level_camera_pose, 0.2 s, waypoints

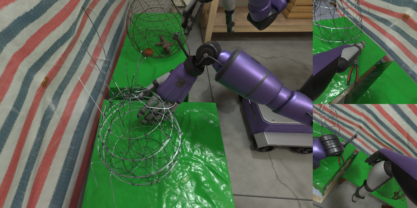R 223 410 785, 0 100 0, -100 0 7, 168, tips 26 -18 216, 37 182 218, 7 183 219, -22 184 213, -49 181 180. L -34 643 647, -42 67 61, 47 -41 78, 52, tips 97 -182 130, 47 -251 169, 8 -268 179, -30 -253 171, -70 -215 149. Camera 762, -4 77 64, 100 5 0
R556602446500600500400500507168t500500500i500500500m500500500r500500500l500500500 L491661412458567561547459578052t500500500i500500500m500500500r500500500l500500500

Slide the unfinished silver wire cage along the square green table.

L492662410458567561548459578052r499499499
